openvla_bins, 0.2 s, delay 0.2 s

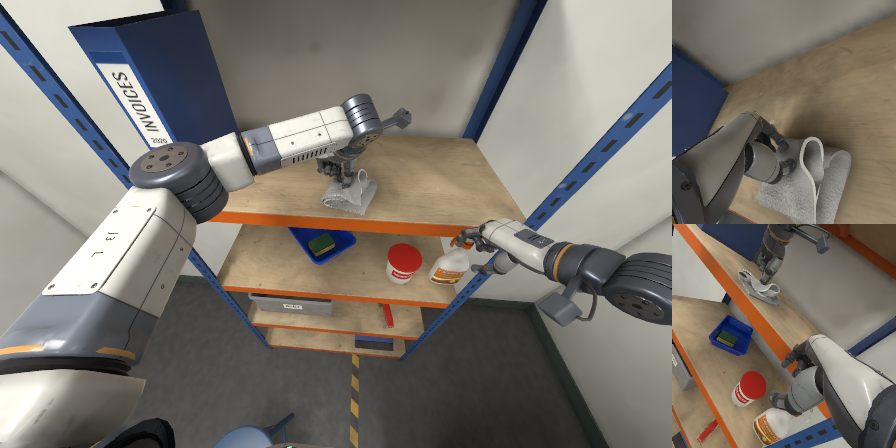R 270 63 455, -15 40 91, -39 -86 32, 25, tips 15 19 124, 15 75 125, 6 43 74, -10 40 66, -21 39 59. L 15 -107 562, 5 65 76, 44 67 -60, 6, tips 15 -32 124, 15 -62 125, 6 -43 74, -10 -40 66, -21 -39 60. Camera 1666, 0 -67 -74

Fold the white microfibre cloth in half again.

128 128 128 128 128 128 66 128 128 128 128 128 128 128 128 128 128 128 128 128 128 128 128 135 122 127 138 141 20 128 128 128 128 128 128 128 128 128 128 128 128 128 128 128
